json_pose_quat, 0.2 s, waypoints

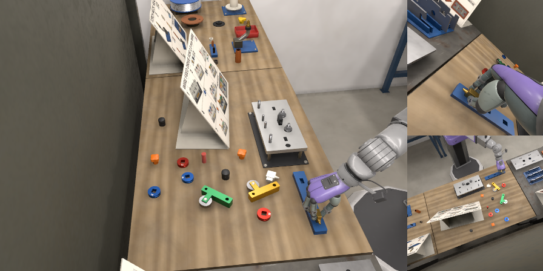R 677 217 41, 0 1 -100, 99 -12 0, 9, tips 15 35 122, 23 61 122, 6 59 123, -8 28 68, -17 30 58. Base. Camera 1060 698 834, -12 -74 -67, -98 20 -5
{"arm": {"position": [0.677, 0.217, 0.041], "rotation": [0.002, -0.749, -0.663, -0.003], "gripper": 0.009, "thumb": [0.015, 0.035, 0.122], "index": [0.023, 0.061, 0.122], "middle": [0.006, 0.059, 0.123], "ring": [-0.008, 0.028, 0.068], "little": [-0.017, 0.030, 0.058]}, "base": [0.000, 0.000, 0.000]}

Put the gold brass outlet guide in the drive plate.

{"arm": {"position": [0.678, 0.217, 0.048], "rotation": [0.002, -0.749, -0.662, -0.003], "gripper": 0.000, "thumb": [0.016, 0.044, 0.119], "index": [0.023, 0.059, 0.122], "middle": [0.005, 0.052, 0.120], "ring": [-0.008, 0.028, 0.065], "little": [-0.016, 0.031, 0.057]}}
